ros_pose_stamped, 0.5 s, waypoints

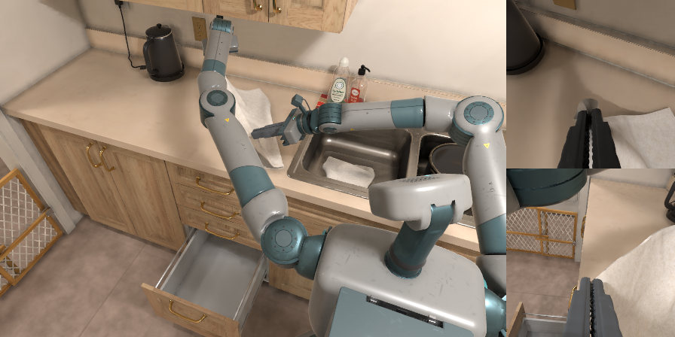R 432 460 1110, 3 87 -50, 100 -4 0, 3. L 792 769 1122, 53 37 -76, 58 -82 0, 5. Camera -374 130 1834, 65 28 -71, 38 -93 -2
right_pose: {position: {x: 0.4316, y: 0.4596, z: 1.1100}, orientation: {x: -0.624, y: -0.599, z: -0.361, w: 0.350}}
right_gripper: {position: 0.0029}
left_pose: {position: {x: 0.7922, y: 0.7693, z: 1.1224}, orientation: {x: -0.895, y: -0.285, z: -0.327, w: 0.103}}
left_gripper: {position: 0.0049}

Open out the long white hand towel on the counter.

right_pose: {position: {x: 0.3995, y: 0.4323, z: 1.1943}, orientation: {x: -0.623, y: -0.600, z: -0.360, w: 0.350}}
right_gripper: {position: 0.0057}
left_pose: {position: {x: 0.6052, y: 0.8675, z: 1.2014}, orientation: {x: -0.835, y: -0.441, z: -0.292, w: 0.152}}
left_gripper: {position: 0.0000}
